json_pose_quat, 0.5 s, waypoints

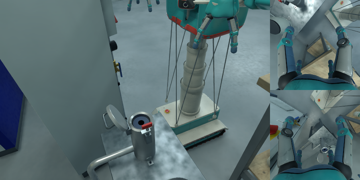R 353 28 1133, 0 0 -100, 0 100 0, 126, tips 0 -73 123, 72 0 123, 0 72 123, -72 0 123. L 290 449 1120, 0 0 -100, 0 -100 0, 126, tips 0 73 123, 73 0 123, 0 -73 123, -73 0 123. Camera 685 862 1394, -21 -73 -65, -93 35 -10
{"right": {"position": [0.353, 0.028, 1.133], "rotation": [0.001, 0.000, -1.000, 0.000], "gripper": 0.126, "thumb": [0.000, -0.073, 0.123], "index": [0.072, 0.000, 0.123], "middle": [0.000, 0.072, 0.123], "ring": [-0.072, 0.000, 0.123]}, "left": {"position": [0.290, 0.449, 1.120], "rotation": [0.000, 1.000, 0.000, -0.001], "gripper": 0.126, "thumb": [0.000, 0.073, 0.123], "index": [0.073, 0.000, 0.123], "middle": [0.000, -0.073, 0.123], "ring": [-0.073, 0.000, 0.123]}}

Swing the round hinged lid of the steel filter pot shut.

{"left": {"position": [0.324, 0.445, 1.106], "rotation": [0.005, 0.999, 0.035, 0.012], "gripper": 0.102, "thumb": [0.000, 0.057, 0.124], "index": [0.056, 0.000, 0.124], "middle": [0.000, -0.056, 0.124], "ring": [-0.056, 0.000, 0.124]}}
